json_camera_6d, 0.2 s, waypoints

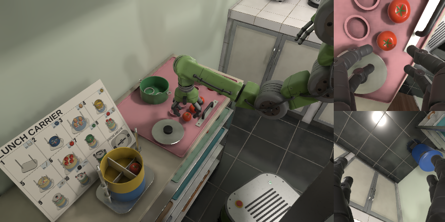R 726 -356 1260, 0 70 72, -99 8 -8, 126, tips 18 -74 147, 18 74 147, -18 74 147, -18 -74 147. L 87 2 1080, 9 62 78, 98 10 -19, 52, tips 19 34 147, 18 -34 147, -18 -34 147, -18 34 147. Base. Camera 859, 0 -69 -72
{"right": {"position": [0.726, -0.356, 1.260], "rotation": [0.116, 0.714, -0.691, -0.993, 0.080, -0.083], "gripper": 0.126, "thumb": [0.018, -0.074, 0.147], "index": [0.018, 0.074, 0.147], "middle": [-0.018, 0.074, 0.147], "ring": [-0.018, -0.074, 0.147]}, "left": {"position": [0.087, 0.002, 1.080], "rotation": [0.201, -0.776, 0.598, 0.975, 0.103, -0.195], "gripper": 0.052, "thumb": [0.019, 0.034, 0.147], "index": [0.018, -0.034, 0.147], "middle": [-0.018, -0.034, 0.147], "ring": [-0.018, 0.034, 0.147]}, "base": [0.000, 0.000, 0.000]}

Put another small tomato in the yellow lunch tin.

{"right": {"position": [0.726, -0.356, 1.260], "rotation": [0.116, 0.713, -0.691, -0.993, 0.081, -0.083], "gripper": 0.126, "thumb": [0.018, -0.074, 0.147], "index": [0.018, 0.074, 0.147], "middle": [-0.018, 0.074, 0.147], "ring": [-0.018, -0.074, 0.147]}, "left": {"position": [0.086, 0.013, 1.095], "rotation": [0.193, -0.777, 0.600, 0.977, 0.096, -0.189], "gripper": 0.052, "thumb": [0.019, 0.034, 0.147], "index": [0.018, -0.034, 0.147], "middle": [-0.018, -0.033, 0.147], "ring": [-0.018, 0.034, 0.147]}, "base": [0.000, 0.000, 0.000]}
